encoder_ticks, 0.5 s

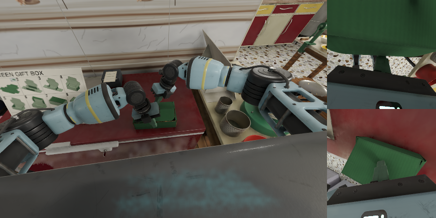R joints 87 21 -93 73 96 -62 26, 526 -36 113, 0 38 -93, 39 -85 -35, 0. L joints 74 19 -81 94 77 -78 68, 400 -9 96, -10 -28 -95, -5 -96 29, 0. Torso joints 513. Base. Head -8 52. Camera 93 -10 609, 61 -9 -79, -14 -99 0
3035,2283,989,2883,3137,1339,2344,0,2885,2268,1122,3119,2925,1166,2824,0,513,0,0,2048,1956,2640

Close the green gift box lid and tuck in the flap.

3031,2280,987,2879,3138,1339,2341,0,2895,2262,1095,3118,2882,1189,2836,0,513,0,0,2048,1955,2640
